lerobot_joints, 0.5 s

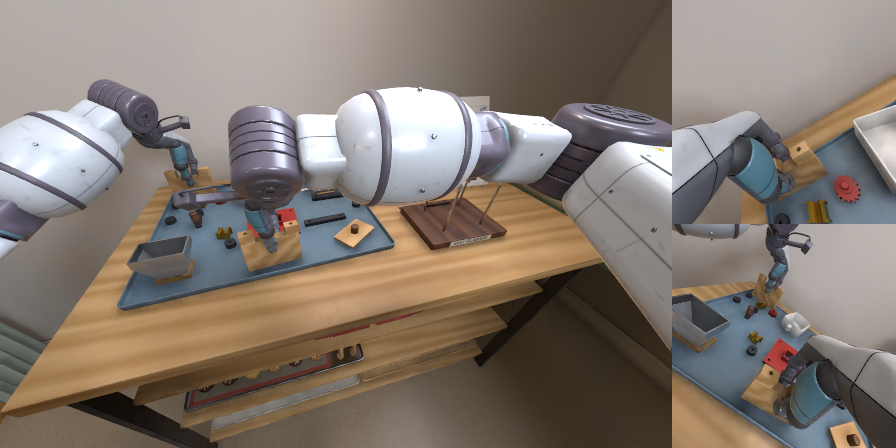R joints 130 27 -87 124 59 -87 82, 630 93 78, 0 -1 -100, 97 25 0, 12, tips 22 41 153, 31 72 154, 6 74 154. L joints 105 44 -48 81 48 -83 34, 945 375 78, -1 0 -100, -98 -19 1, 12, tips 22 -41 153, 32 -72 155, 6 -74 155. Torso joints 281. Camera 263 -9 401, 78 -8 -62, -11 -99 0
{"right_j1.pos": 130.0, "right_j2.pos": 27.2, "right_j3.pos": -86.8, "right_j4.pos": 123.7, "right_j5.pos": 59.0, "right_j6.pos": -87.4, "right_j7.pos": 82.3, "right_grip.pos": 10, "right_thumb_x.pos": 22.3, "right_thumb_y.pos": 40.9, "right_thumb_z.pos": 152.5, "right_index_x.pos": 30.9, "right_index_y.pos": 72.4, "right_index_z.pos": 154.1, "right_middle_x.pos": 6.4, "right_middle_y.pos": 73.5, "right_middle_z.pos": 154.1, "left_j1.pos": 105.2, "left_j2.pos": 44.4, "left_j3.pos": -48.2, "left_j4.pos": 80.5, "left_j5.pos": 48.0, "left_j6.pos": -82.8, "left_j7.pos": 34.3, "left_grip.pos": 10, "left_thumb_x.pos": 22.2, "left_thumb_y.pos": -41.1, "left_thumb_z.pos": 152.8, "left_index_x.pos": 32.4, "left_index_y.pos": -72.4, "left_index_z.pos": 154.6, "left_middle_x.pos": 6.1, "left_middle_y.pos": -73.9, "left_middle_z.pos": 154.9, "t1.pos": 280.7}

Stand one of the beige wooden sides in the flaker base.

{"right_j1.pos": 134.2, "right_j2.pos": 27.8, "right_j3.pos": -82.7, "right_j4.pos": 122.3, "right_j5.pos": 66.0, "right_j6.pos": -88.5, "right_j7.pos": 78.8, "right_grip.pos": 0, "right_thumb_x.pos": 25.8, "right_thumb_y.pos": 72.4, "right_thumb_z.pos": 139.6, "right_index_x.pos": 29.5, "right_index_y.pos": 51.8, "right_index_z.pos": 145.3, "right_middle_x.pos": 6.0, "right_middle_y.pos": 62.1, "right_middle_z.pos": 148.9, "left_j1.pos": 110.2, "left_j2.pos": 43.9, "left_j3.pos": -47.9, "left_j4.pos": 79.2, "left_j5.pos": 50.4, "left_j6.pos": -86.2, "left_j7.pos": 31.5, "left_grip.pos": 0, "left_thumb_x.pos": 25.6, "left_thumb_y.pos": -73.9, "left_thumb_z.pos": 139.3, "left_index_x.pos": 29.2, "left_index_y.pos": -50.6, "left_index_z.pos": 145.2, "left_middle_x.pos": 6.5, "left_middle_y.pos": -61.5, "left_middle_z.pos": 149.5, "t1.pos": 279.2}
